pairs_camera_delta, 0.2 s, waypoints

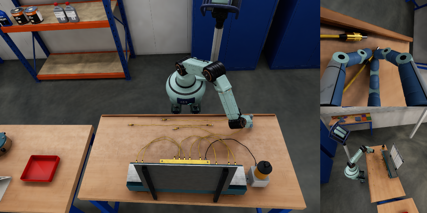R 629 98 1508, 65 -1 76, 76 8 -64, 8, tips 0 -12 145, 8 4 144, -12 9 146. Base. Camera 1310, -10 -62 -78

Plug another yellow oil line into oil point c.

position x=+22 y=+0 z=-2 rotation rx=+1.2 ry=+8.5 rz=+10.0 grip=-3 thumb thumb_x=+0 thumb_y=+1 thumb_z=+0 index index_x=+1 index_y=+1 index_z=+1 middle middle_x=+2 middle_y=-4 middle_z=-1 | base forward=+0 left=+0 turn_left=+0.0
